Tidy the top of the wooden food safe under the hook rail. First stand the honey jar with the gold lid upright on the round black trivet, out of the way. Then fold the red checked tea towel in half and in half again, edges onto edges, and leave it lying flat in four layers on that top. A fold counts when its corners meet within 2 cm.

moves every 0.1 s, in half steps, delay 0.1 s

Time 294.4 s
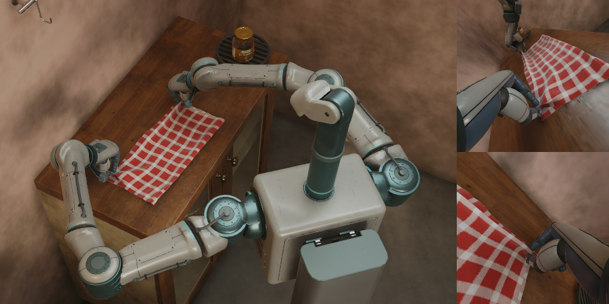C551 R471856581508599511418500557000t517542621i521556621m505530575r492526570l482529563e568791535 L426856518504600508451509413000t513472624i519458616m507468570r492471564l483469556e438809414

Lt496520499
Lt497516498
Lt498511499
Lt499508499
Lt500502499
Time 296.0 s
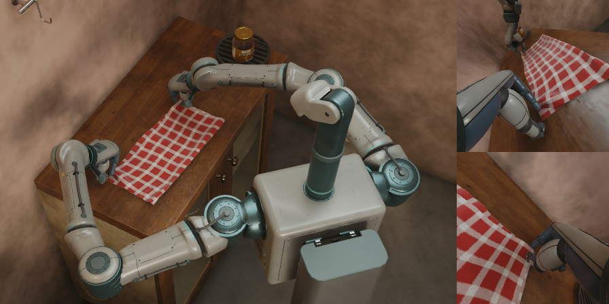C551 R471856581508599511418500557000t517546620i520566623m505530575r492526570l482529563e568791535 L426856518504600508451509413014t508496622i521467611m507468570r492471564l483469556e438809414

Ri500505500
Ri500505500
Ri500505500
Ri500505500
Ri500505500
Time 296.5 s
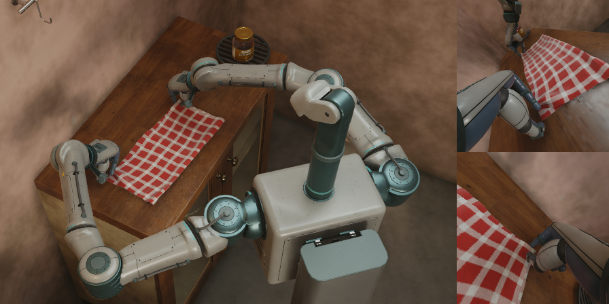C551 R471856581508599511418500557000t518546619i520575624m505530575r492526570l482529563e568791535 L426856518504600508451509413013t508496622i521467611m507468570r492471564l483469556e438809414

Ri500505500
Ri500505500
Ri500505500
Ri501505499
Ri501505499 L500492500503500499500
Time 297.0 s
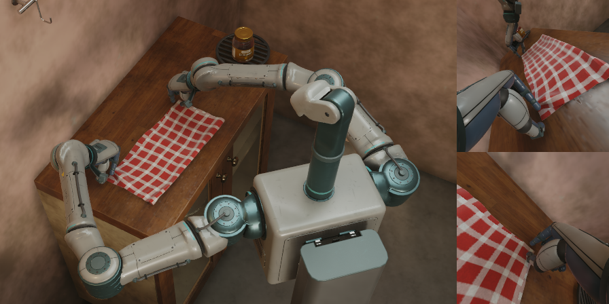C551 R471856581508599511418500557000t517546619i520582624m505530575r492526570l482529563e568791535 L426856518504600508451509413013t508496622i521467611m507468570r492471564l483469556e438809414

Ri500505499 L499484497504500498500
Ri500503499 L498478496504500498500
Ri500500499 L498476496507500497500
Ri500499500 L498478496508500495500
L495480492508500495500
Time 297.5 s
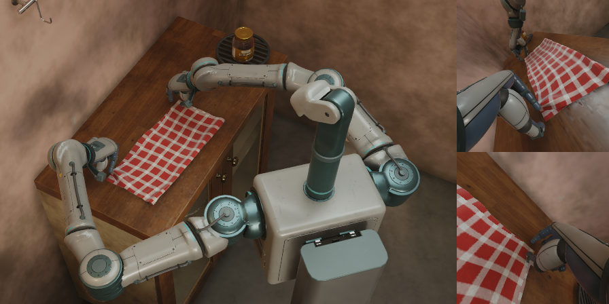C551 R471856581508599511418500557000t517546619i521587622m505530575r492526570l482529563e568791535 L426851517506599511451513414013t508496622i521467611m507468570r492471564l483469556e439810413

Ri500498501 L492486490513500494500
Ri500500501 L490492489518500490500
L487498487518500490500
L485500486518500490500
Ri500502500 L487500487515500490500
